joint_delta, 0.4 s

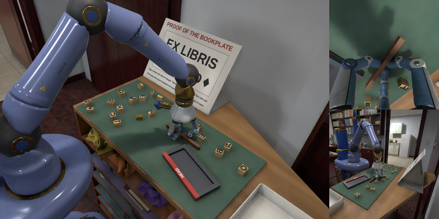R joints 0 36 -18 99 14 46 -29, 527 -110 14, 0 0 -100, 100 8 0, 14, tips 0 -16 133, 12 8 133, -12 8 133. Torso joints 452. Base. Camera 55 -555 642, 51 59 -62, 77 -64 4

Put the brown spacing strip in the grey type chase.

R500499500498499503501492t500498500i498498499m507495499 B500500500
